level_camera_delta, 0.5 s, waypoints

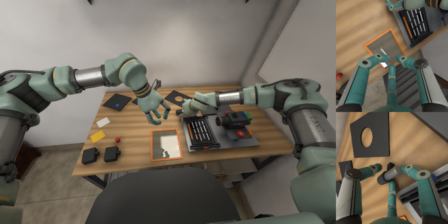R 104 539 525, -17 82 55, 25 57 -78, 43, tips 0 -34 147, 21 13 147, -26 16 146. L -32 397 346, 34 94 4, 94 -34 9, 20, tips 0 18 147, 16 -9 147, -15 -9 147. Base. Head -6 46. Camera 1345, 0 72 69, 100 0 0

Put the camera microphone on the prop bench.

R500499499500500500529t500489500i518509500m487507501 L500500500500500500499t500500500i500500500m500501500 B500500500 E500499
